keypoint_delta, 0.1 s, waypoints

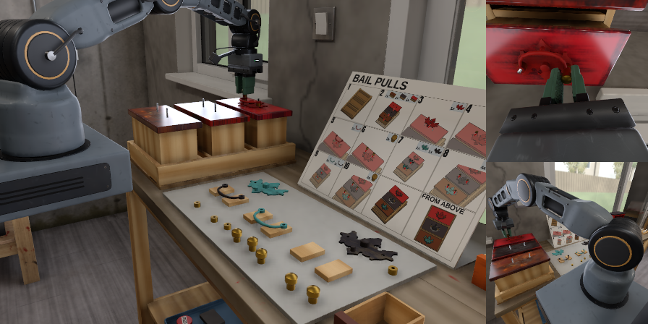R 6 187 1230, 0 100 0, -68 0 74, 17. Base. Camera 376, 0 32 95, 100 0 0

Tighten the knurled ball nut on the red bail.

R499500500475499506527499492 B500500500
